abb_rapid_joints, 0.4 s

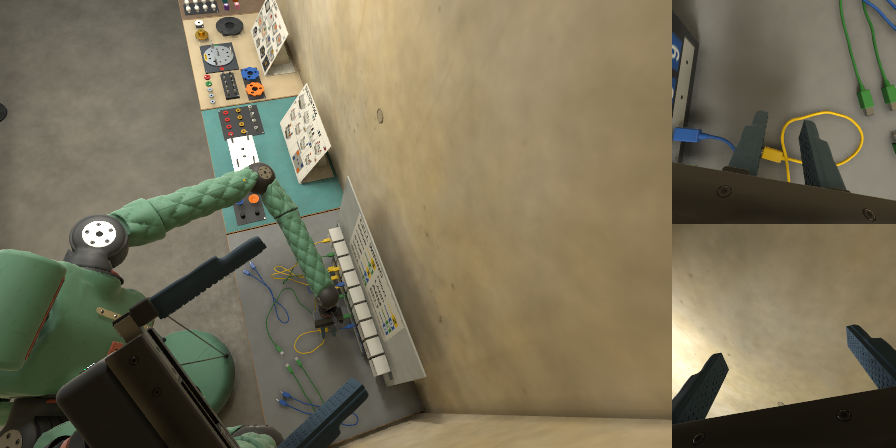R joints 113 1 0 83 42 -102 31, 636 -122 2211, 77 64 0, 59 -72 -36, 110. L joints 69 43 -98 98 84 -43 -27, 758 97 965, 9 -49 -87, -98 -19 0, 31. Torso joints 931. Base. Camera 636 -172 2463, 9 45 -89, 100 -1 10
T_ROB_R: MoveAbsJ [112.9,1.2,0.2,82.9,41.7,-101.9,30.9], vmax, fine, tool0;
T_ROB_R: g_MoveTo 110.0;
T_ROB_L: MoveAbsJ [69.5,42.9,-98.1,98.4,84.4,-43.1,-26.9], vmax, fine, tool0;
T_ROB_L: g_MoveTo 30.7;
Set_torso [930.7];
Set_base [0.0,0.0,0.0];

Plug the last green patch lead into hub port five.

T_ROB_R: MoveAbsJ [113.0,1.2,0.2,82.9,41.7,-101.9,30.9], vmax, fine, tool0;
T_ROB_L: MoveAbsJ [69.2,38.2,-96.3,92.7,99.7,-55.5,-64.0], vmax, fine, tool0;
Set_base [0.1,0.0,0.0];
